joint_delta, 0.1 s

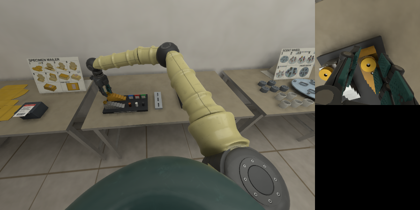R joints 101 16 69 73 -75 -76 -158, 882 19 103, 1 0 -100, 52 -85 0, 37. Torso joints 656. Base. Head -28 47. Camera 120 -38 654, 60 -32 -73, -47 -88 0

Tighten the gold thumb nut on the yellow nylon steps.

R500500500500500500500495 B500500500 E500500
